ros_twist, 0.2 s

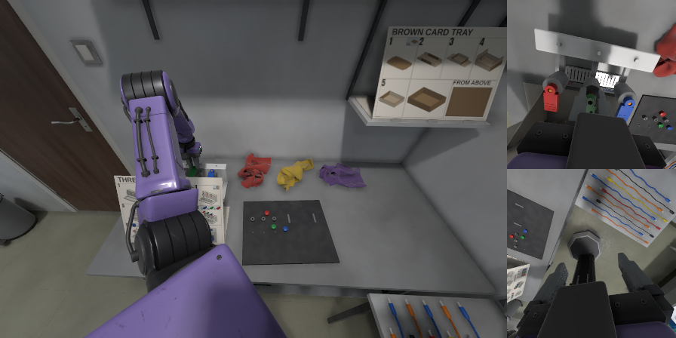R 392 -161 493, 0 0 -100, 0 -100 0, 94. L 243 721 188, 0 0 -100, 78 -63 0, 20. Base. Head 53 45. Camera 99 66 783, 42 56 -71, 80 -60 0

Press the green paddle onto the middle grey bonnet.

right_twist: {linear: {x: 0.000, y: 0.000, z: 0.000}, angular: {x: 0.00, y: 0.00, z: 0.00}}
right_gripper: {position: 0.094}
left_twist: {linear: {x: 0.000, y: 0.000, z: 0.000}, angular: {x: 0.00, y: 0.00, z: 0.00}}
left_gripper: {position: 0.012}
cmd_vel: {linear: {x: 0.000, y: 0.000}, angular: {z: 0.00}}
head: {pan: 0.00, tilt: 0.00}
